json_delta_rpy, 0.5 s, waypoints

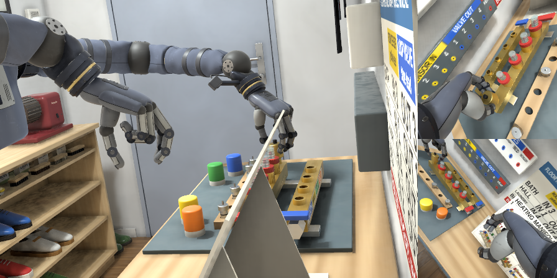R 458 -217 215, 1 0 -100, 98 20 1, 46, tips 15 16 124, 24 77 125, 6 77 125, -10 40 66, -21 39 59. L 661 221 100, 0 1 -100, -79 61 1, 27, tips 15 -27 124, 24 -68 125, 6 -68 125, -10 -42 56, -22 -41 51. Base. Camera 688 -990 399, -15 97 -21, 98 12 -14

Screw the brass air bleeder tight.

{"right": {"position": {"x": 0.4, "y": 0.1, "z": -0.2}, "grip": 0.47, "thumb": {"thumb_x": -0.4, "thumb_y": -0.1, "thumb_z": 0.0}, "index": {"index_x": -0.1, "index_y": -0.3, "index_z": 0.0}, "middle": {"middle_x": -0.1, "middle_y": -0.8, "middle_z": -0.1}, "little": {"little_x": 0.3, "little_y": 0.1, "little_z": -0.5}}, "left": {"position": {"x": 1.6, "y": -0.1, "z": -0.1}, "rotation": {"roll": -0.3, "pitch": 0.1, "yaw": -42.1}, "grip": 0.13, "thumb": {"thumb_x": 0.0, "thumb_y": -11.7, "thumb_z": -3.0}, "index": {"index_x": -0.8, "index_y": 5.0, "index_z": -1.1}, "middle": {"middle_x": 0.0, "middle_y": 4.4, "middle_z": -1.3}, "ring": {"ring_x": -0.2, "ring_y": 0.1, "ring_z": 0.6}, "little": {"little_x": 0.4, "little_y": 0.0, "little_z": -0.1}}}
